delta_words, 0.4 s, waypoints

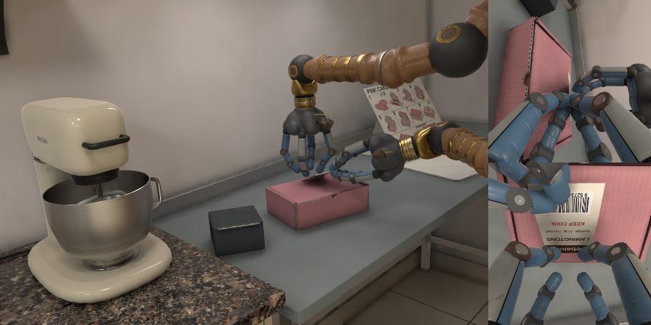R 156 379 1224, 0 100 0, -95 0 33, 44, tips 0 -32 179, 31 0 179, 0 31 179, -31 0 179. L 223 365 1135, -85 33 40, -47 -82 -32, 0, tips 0 10 179, 10 0 178, -1 -9 179, -11 1 178. Base. Camera 1351, -2 27 96, 100 8 0

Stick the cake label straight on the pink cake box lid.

R down 8 away 2 tipaway 1 open 1t500500500i500500499m500501499r500500499 L near 1 tipaway 0t500489494i477500485m502525483r523499485 B500500500
